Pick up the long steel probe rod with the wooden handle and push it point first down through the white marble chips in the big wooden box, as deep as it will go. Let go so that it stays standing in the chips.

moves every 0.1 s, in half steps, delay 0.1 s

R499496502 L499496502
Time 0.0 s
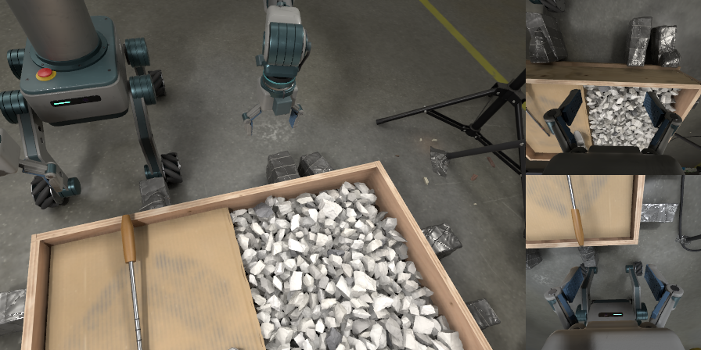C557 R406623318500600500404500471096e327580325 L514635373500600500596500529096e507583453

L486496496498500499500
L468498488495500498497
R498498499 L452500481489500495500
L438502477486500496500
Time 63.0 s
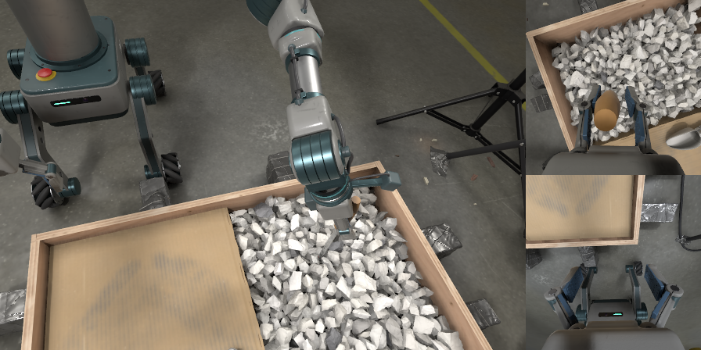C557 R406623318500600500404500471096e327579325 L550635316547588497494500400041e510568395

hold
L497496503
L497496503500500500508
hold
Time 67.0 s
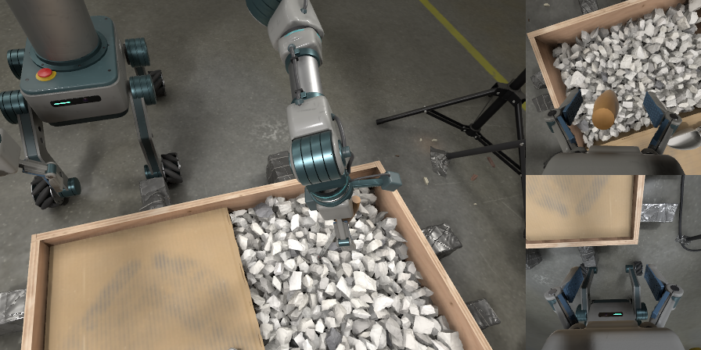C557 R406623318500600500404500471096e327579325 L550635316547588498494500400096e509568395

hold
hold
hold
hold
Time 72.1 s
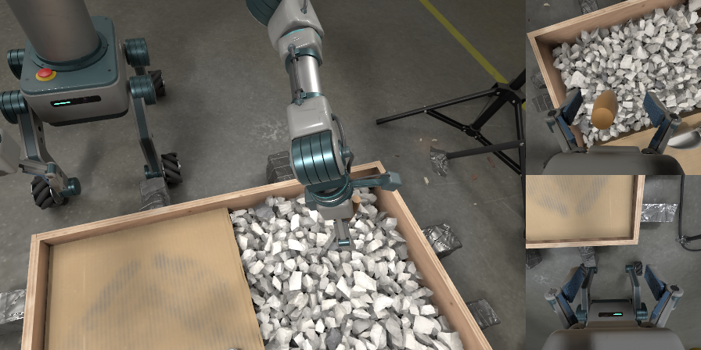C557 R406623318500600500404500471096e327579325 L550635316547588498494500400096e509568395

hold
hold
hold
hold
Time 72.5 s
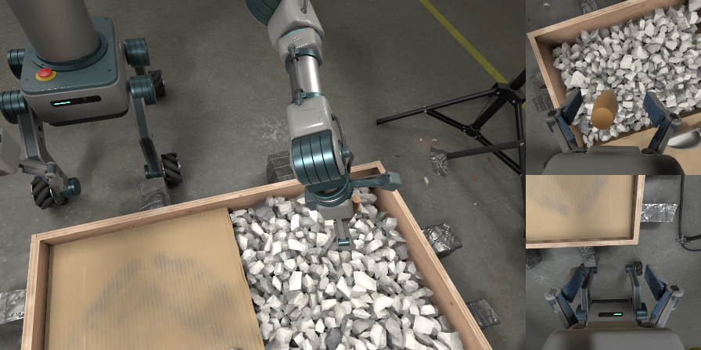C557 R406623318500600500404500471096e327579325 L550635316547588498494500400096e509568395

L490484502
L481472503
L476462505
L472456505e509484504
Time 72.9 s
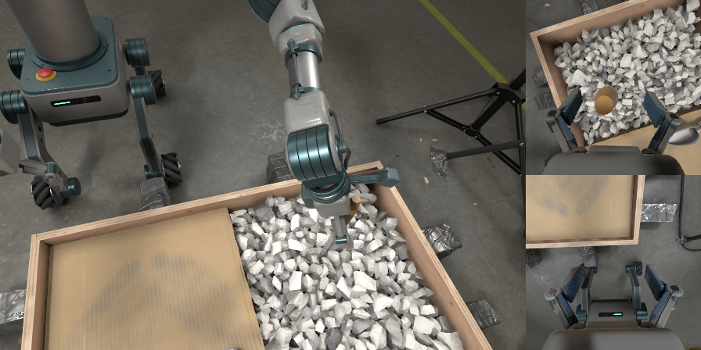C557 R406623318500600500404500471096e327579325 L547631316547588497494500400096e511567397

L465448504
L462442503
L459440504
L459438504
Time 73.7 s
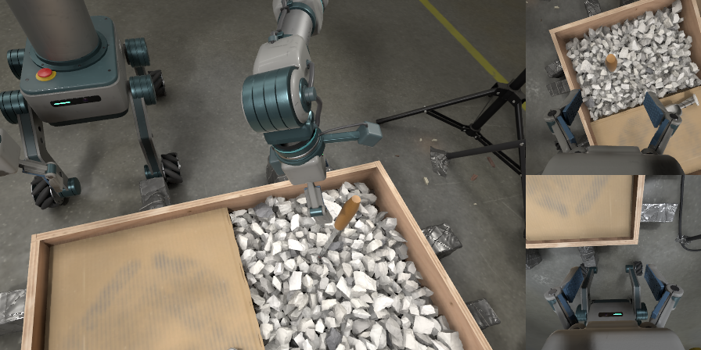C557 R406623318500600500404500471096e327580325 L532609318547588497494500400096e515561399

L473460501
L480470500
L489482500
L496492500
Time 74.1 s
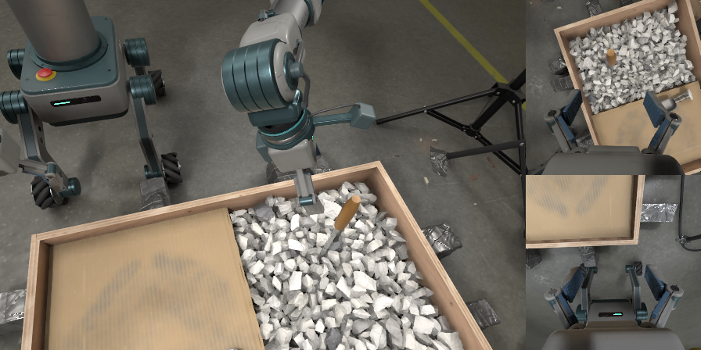C557 R406623318500600500404500471096e327580325 L527602317547588497494500400096e515559398

hold
hold
hold
hold
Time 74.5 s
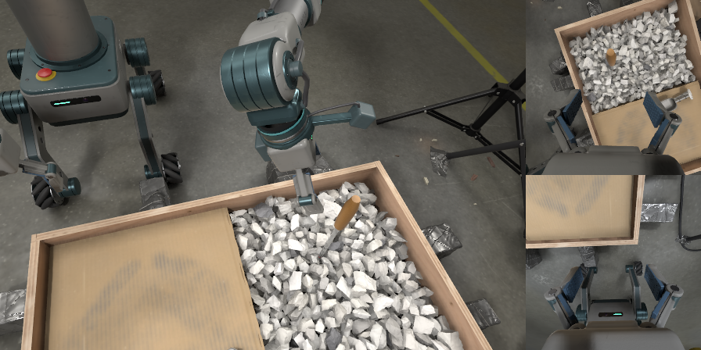C557 R406623318500600500404500471096e327580325 L527602317547588498494500400096e515558398

hold
hold
hold
hold
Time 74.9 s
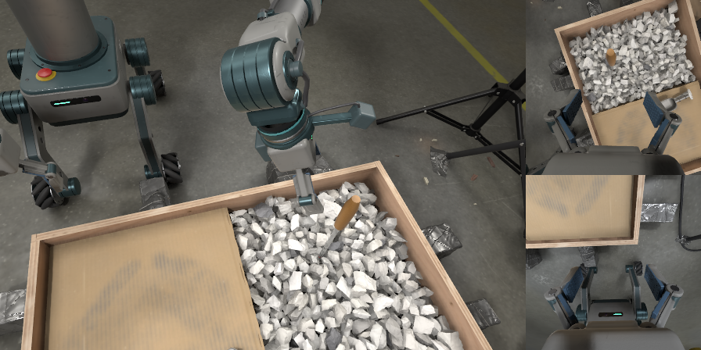C557 R406623318500600500404500471096e327580325 L527602317547588498494500400096e515558398

hold
hold
hold
hold
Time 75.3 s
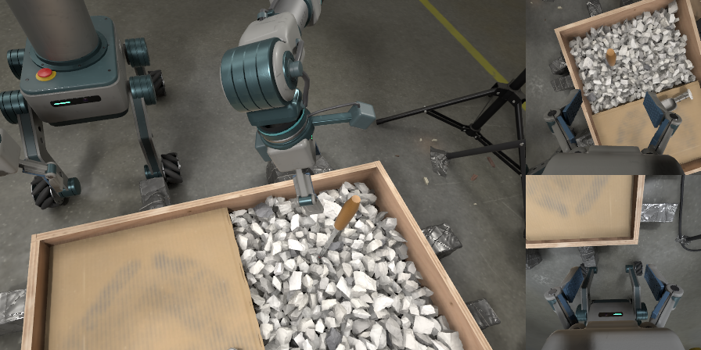C557 R406623318500600500404500471096e327580325 L527602317547588498494500400096e515558398

hold
hold
hold
hold
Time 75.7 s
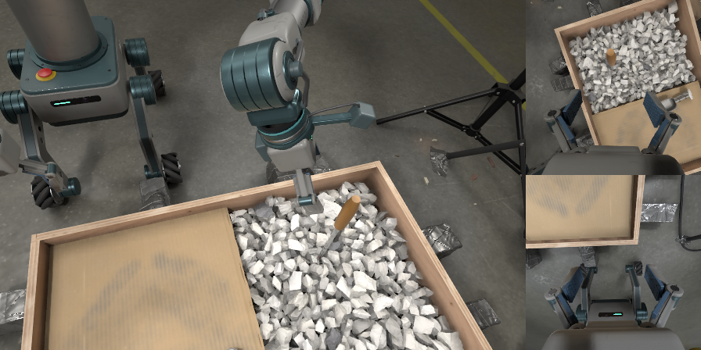C557 R406623318500600500404500471096e327580325 L527602317547588498494500400096e515558398

hold
hold
hold
hold
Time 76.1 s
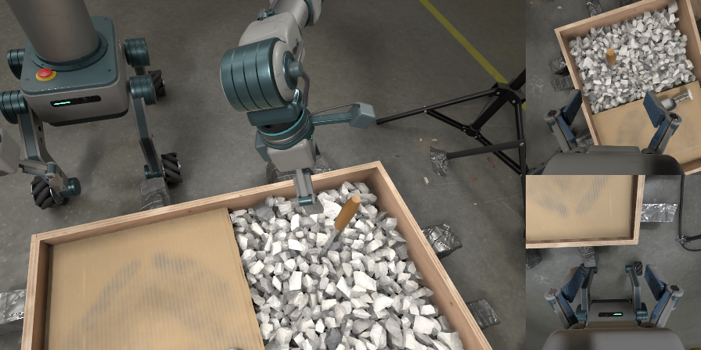C557 R406623318500600500404500471096e327580325 L527602317547588498494500400096e515558398

hold
hold
hold
hold
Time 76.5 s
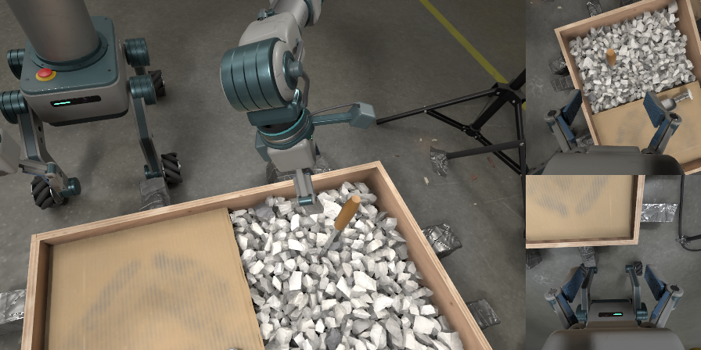C557 R406623318500600500404500471096e327580325 L527602317547588498494500400096e515558398

hold
hold
hold
hold
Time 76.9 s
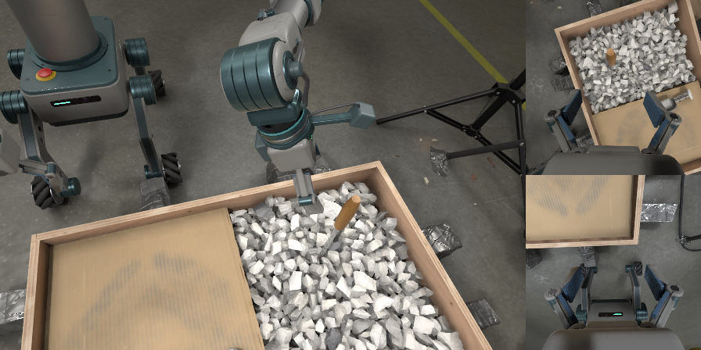C557 R406623318500600500404500471096e327580325 L527602317547588498494500400096e515558398

hold
hold
hold
hold
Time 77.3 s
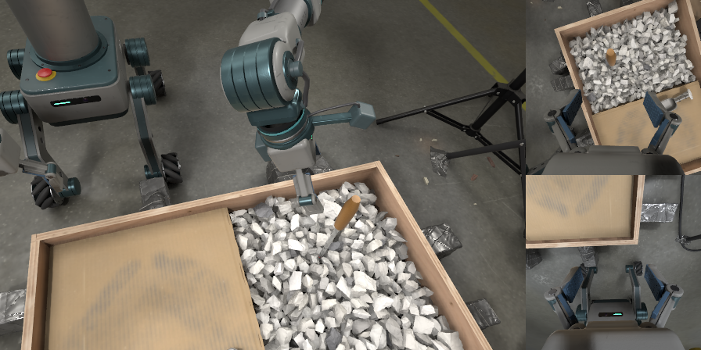C557 R406623318500600500404500471096e327580325 L527602317547588498494500400096e515558398

hold
hold
hold
hold
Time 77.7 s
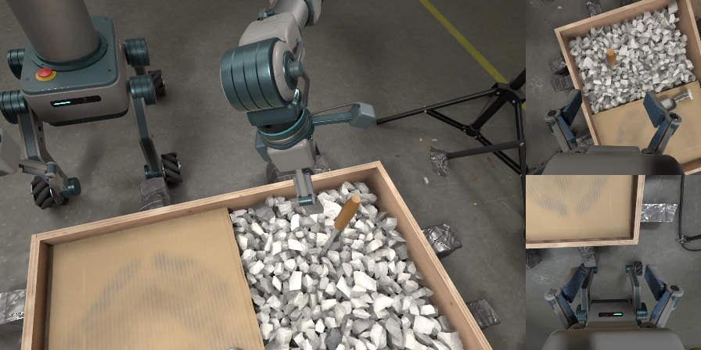C557 R406623318500600500404500471096e327580325 L527602317547588498494500400096e515558398

hold
hold
hold
hold
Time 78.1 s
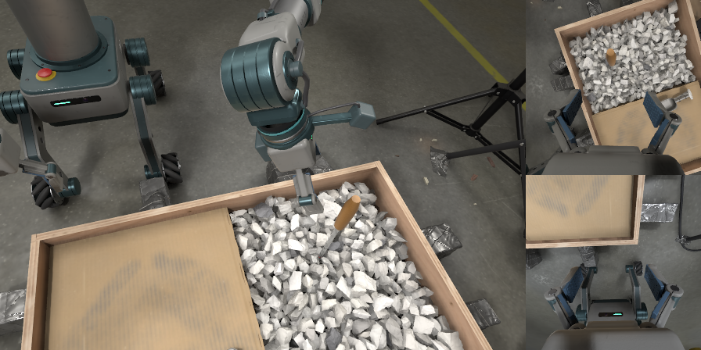C557 R406623318500600500404500471096e327580325 L527602317547588498494500400096e515558398

hold
hold
hold
hold
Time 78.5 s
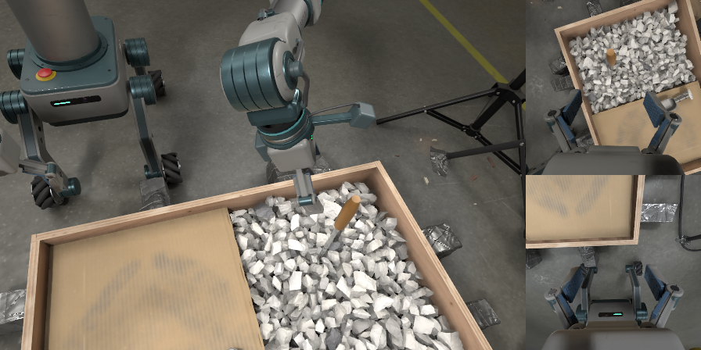C557 R406623318500600500404500471096e327580325 L527602317547588498494500400096e515558398

hold
hold
hold
hold
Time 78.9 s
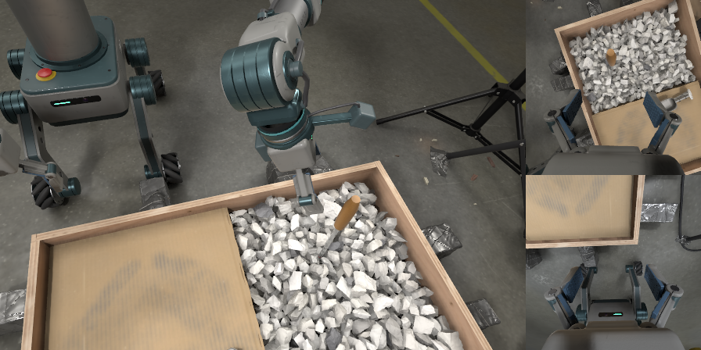C557 R406623318500600500404500471096e327580325 L527602317547588498494500400096e515558398

hold
hold
hold
hold
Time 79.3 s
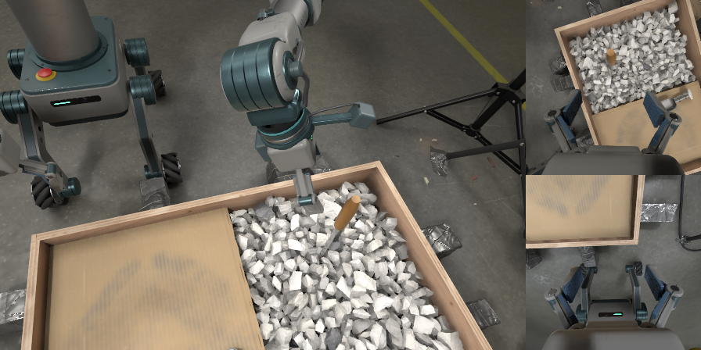C557 R406623318500600500404500471096e327580325 L527602317547588498494500400096e515558398

hold
hold
hold
hold
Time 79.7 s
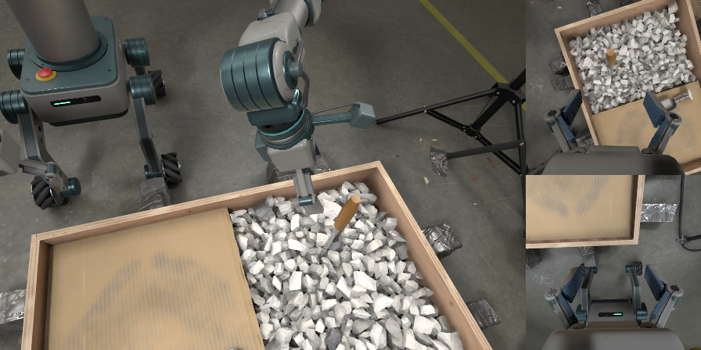C557 R406623318500600500404500471096e327580325 L527602317547588498494500400096e515558398

hold
hold
hold
hold
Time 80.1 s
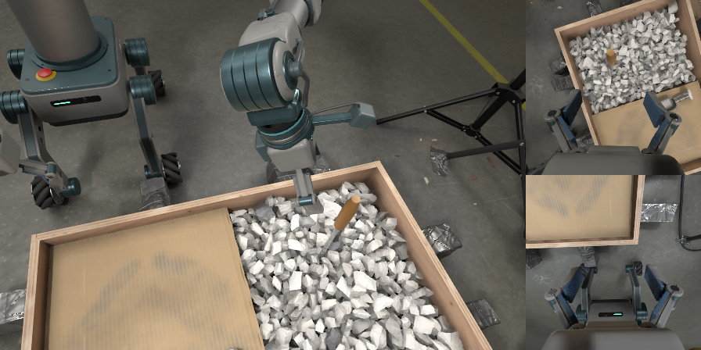C557 R406623318500600500404500471096e327580325 L527602317547588498494500400096e515558398

hold
hold
hold
hold
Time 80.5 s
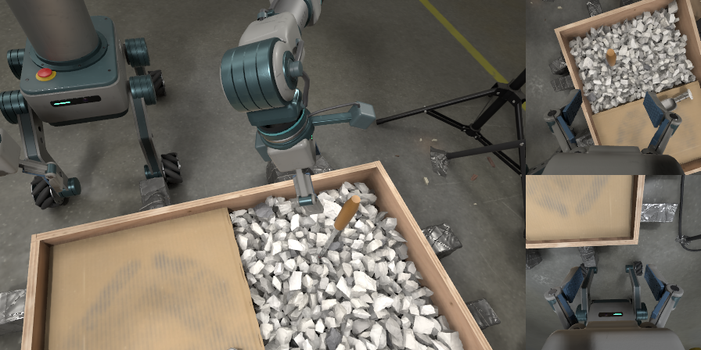C557 R406623318500600500404500471096e327580325 L527602317547588498494500400096e515558398

hold
hold
hold
hold
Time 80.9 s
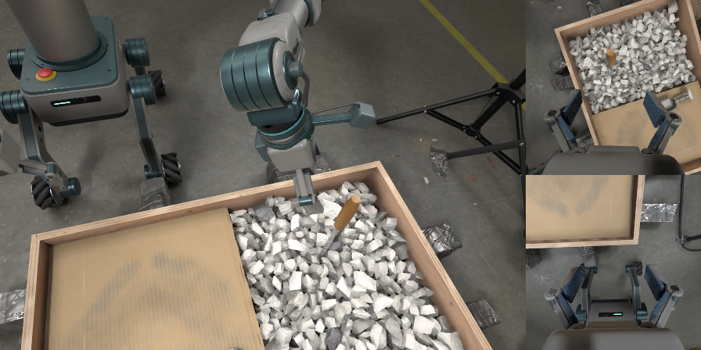C557 R406623318500600500404500471096e327580325 L527602317547588498494500400096e515558398

hold
hold
hold
hold
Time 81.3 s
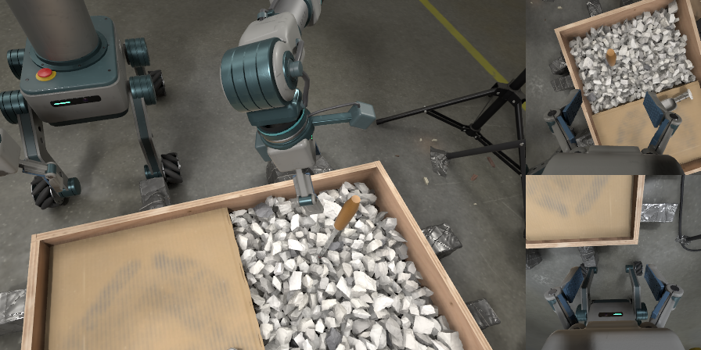C557 R406623318500600500404500471096e327580325 L527602317547588498494500400096e515558398

hold
hold
hold
hold
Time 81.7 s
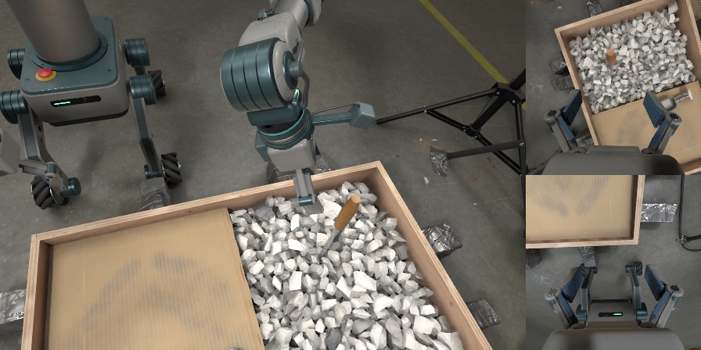C557 R406623318500600500404500471096e327580325 L527602317547588498494500400096e515558398

hold
hold
hold
hold
hold
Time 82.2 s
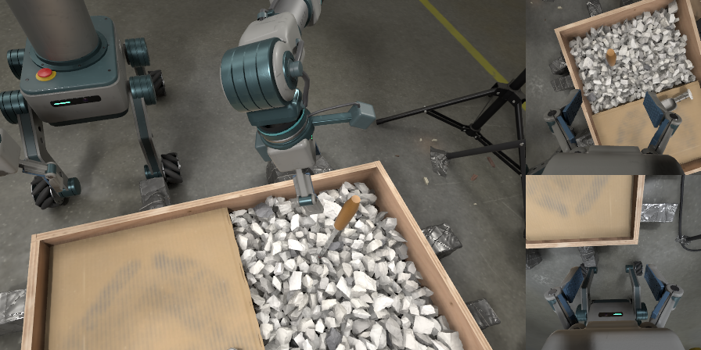C557 R406623318500600500404500471096e327580325 L527602317547588498494500400096e515558398

hold
hold
hold
hold
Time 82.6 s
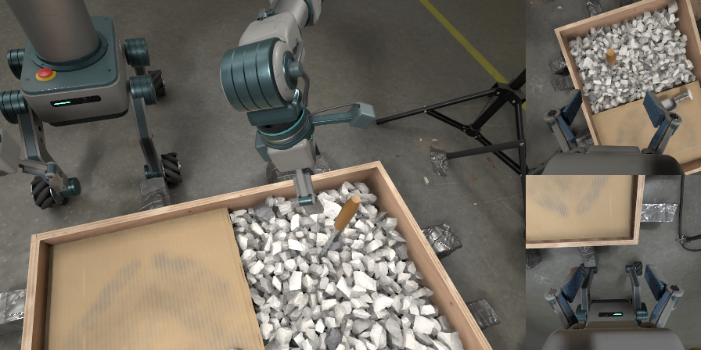C557 R406623318500600500404500471096e327580325 L527602317547588498494500400096e515558398

hold
hold
hold
hold
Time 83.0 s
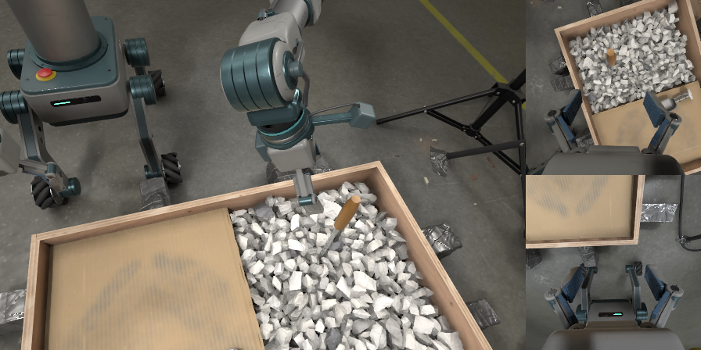C557 R406623318500600500404500471096e327580325 L527602317547588498494500400096e515558398

hold
hold
hold
hold
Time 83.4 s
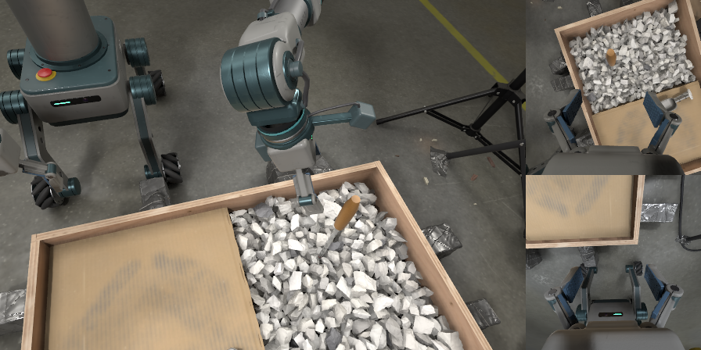C557 R406623318500600500404500471096e327580325 L527602317547588498494500400096e515558398

done
